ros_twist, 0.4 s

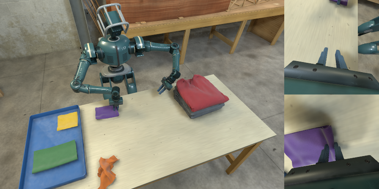R 415 -107 814, 0 -11 -99, 7 99 -11, 18. L 413 290 906, 0 -64 -76, -100 0 0, 26. Base. Camera 1403 -185 1938, -68 22 -70, 30 95 0

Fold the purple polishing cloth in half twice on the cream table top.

right_twist: {linear: {x: 0.000, y: 0.000, z: -0.002}, angular: {x: 0.01, y: -0.01, z: 0.00}}
right_gripper: {position: 0.022}
left_twist: {linear: {x: 0.000, y: 0.000, z: 0.000}, angular: {x: 0.00, y: 0.00, z: 0.00}}
left_gripper: {position: 0.026}
cmd_vel: {linear: {x: 0.000, y: 0.000}, angular: {z: 0.000}}
